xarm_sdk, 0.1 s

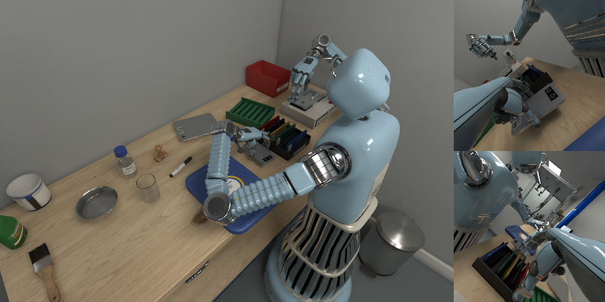R 400 -227 1115, -2 14 -99, -17 97 14, 108, tips 16 23 127, 26 156 127, 7 155 127, -9 63 71, -21 60 63. L 386 83 962, 0 1 -100, 11 99 1, 67, tips 20 -62 129, 29 -146 130, 10 -146 128, -10 -63 71, -21 -61 62. Camera -133 725 1736, 54 -49 -69, -69 -72 -2
right.set_servo_cartesian([400.4, -227.2, 1115.4, 171.8, 0.4, -169.9])
right.set_gripper_position(850)
right.move_thumb(15.9, 22.8, 126.6)
right.move_index(25.6, 155.5, 127.4)
right.move_middle(7.2, 154.9, 127.4)
right.move_ring(-9.2, 63.0, 71.1)
right.move_little(-20.8, 60.5, 62.7)
left.set_servo_cartesian([386.3, 83.0, 961.8, 179.5, 0.2, 173.7])
left.set_gripper_position(527)
left.move_thumb(19.7, -62.4, 128.7)
left.move_index(29.4, -145.6, 129.5)
left.move_middle(9.5, -146.0, 128.0)
left.move_ring(-9.7, -62.6, 71.4)
left.move_little(-20.8, -60.8, 62.4)

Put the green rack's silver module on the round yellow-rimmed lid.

right.set_servo_cartesian([400.4, -227.4, 1115.4, 171.8, 0.4, -169.9])
right.move_thumb(16.1, 21.9, 126.5)
right.move_index(26.0, 154.9, 127.3)
right.move_middle(6.8, 154.5, 127.5)
right.move_ring(-9.3, 63.1, 70.7)
right.move_little(-20.3, 60.6, 62.8)
left.set_servo_cartesian([384.8, 91.5, 962.6, 179.6, 0.2, 173.7])
left.set_gripper_position(409)
left.move_thumb(20.3, -71.5, 127.5)
left.move_index(29.1, -139.2, 131.2)
left.move_middle(8.8, -139.8, 129.0)
left.move_ring(-9.5, -62.7, 71.2)
left.move_little(-19.9, -60.8, 62.6)
